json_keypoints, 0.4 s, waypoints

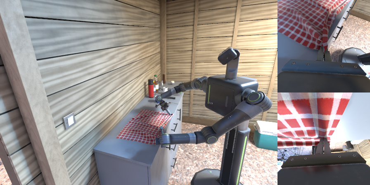R 211 -547 18, -41 41 -82, -71 -71 0, 3. L 546 -144 32, -23 -70 -67, -94 33 -3, 2. Camera 1047 769 830, -33 -88 -34, -93 37 -6
{"right": {"points": [260.2, -595.6, 115.7, 218.9, -538.6, 17.8, 202.9, -554.7, 17.8]}, "left": {"points": [573.6, -59.6, 112.5, 535.8, -140.3, 31.4, 556.6, -147.6, 32.0]}}

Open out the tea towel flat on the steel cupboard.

{"right": {"points": [258.3, -594.9, 119.1, 218.0, -536.9, 21.2, 200.1, -554.9, 21.2]}, "left": {"points": [573.5, -59.8, 112.5, 536.6, -140.9, 31.5, 555.5, -147.5, 32.0]}}
